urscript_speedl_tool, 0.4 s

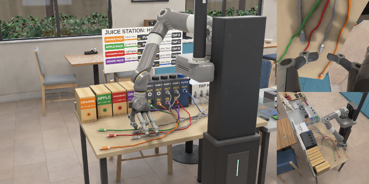R -17 649 1478, -7 99 -11, 58 -4 -82, 22, tips 0 -24 158, 30 125 157, 0 21 160, -30 124 157. Base. Camera 1508, -1 29 96, 100 2 0

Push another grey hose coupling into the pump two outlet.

speedl(in_tool([0.024, -0.004, 0.112, 0.00, 0.00, 0.00]), a=5)
rq_move(218)
set_thumb([0.000, 0.000, 0.000])
set_index([0.000, 0.000, 0.000])
set_middle([0.000, 0.000, 0.000])
set_ring([0.000, 0.000, 0.000])
set_base([0.000, 0.000, 0.000])
